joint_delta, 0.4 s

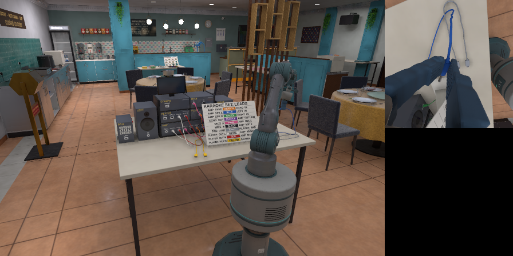R joints 41 27 77 3 74 -107, 490 -387 1029, 5 3 -100, -91 42 -3, 10. Torso joints 67. Base. Camera -1010 593 1511, 92 -18 -36, -19 -98 -1

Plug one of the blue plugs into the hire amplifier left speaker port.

R501497506502493498490 B500500500
